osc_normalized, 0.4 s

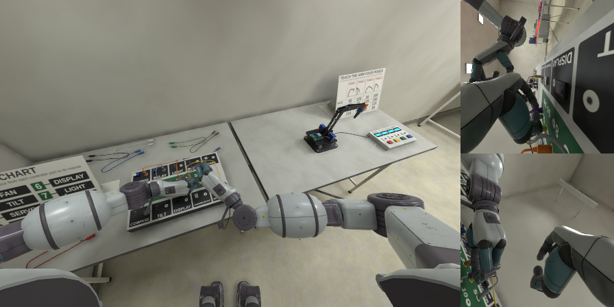R 499 105 191, 87 35 -34, 11 54 84, 5, tips 24 40 133, 27 77 136, 9 54 93. L 514 189 68, 76 -31 -57, 21 95 -23, 0, tips 22 -44 133, 28 -69 135, 9 -55 79. Base. Head 0 51. Camera 134 0 740, 63 0 -78, 0 -100 0

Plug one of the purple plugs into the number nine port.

[0.000, 0.000, 0.000, 0.000, 0.000, 0.000, 0.91, 0.000, 0.000, 0.000, 0.000, 0.000, 0.000, 0.000, 0.000, 0.000, -0.023, 0.007, -0.005, 0.000, 0.000, 0.000, 1.00, 0.000, 0.000, 0.000, 0.000, 0.000, 0.000, 0.000, 0.000, 0.000, 0.000, 0.000, 0.000, 0.000, 0.000]
